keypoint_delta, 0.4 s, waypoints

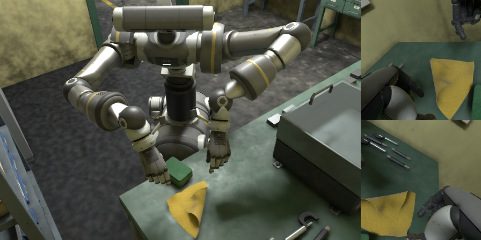R -77 731 578, 17 98 6, 40 -1 -92, 18, tips 13 18 105, 13 61 105, 5 37 62, -8 33 56, -18 33 50. L 59 751 640, -20 98 -4, -11 2 99, 19, tips 13 -17 104, 13 -61 105, 6 -36 62, -9 -34 56, -18 -33 50. Camera 1697, -3 66 75, 100 4 0

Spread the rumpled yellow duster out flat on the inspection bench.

R523527438502499509513498504t500499500i500501500m500500500r500500500l500500500 L496507494499501505500501496t500501500i500499500m500500500r500500500l500500500
